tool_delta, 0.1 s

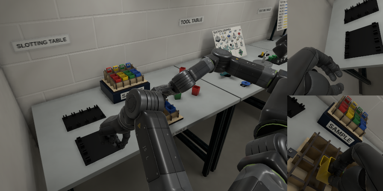R 69 504 720, -7 99 10, -53 -13 84, 0, tips 14 41 124, 23 53 126, 7 55 125, -10 42 56, -22 42 51. L -84 432 406, 0 100 0, 87 0 -49, 10, tips 15 -34 125, 24 -59 125, 6 -59 126, -10 -40 66, -21 -39 60. Base. Camera 634, -1 53 85, 100 1 0

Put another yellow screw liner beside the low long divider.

R500499501501500501500t502514495i498493497m499493496r500501500l500500500 L500500500500500500499t500500500i500500500m500500500r500500500l500500500 B500500500
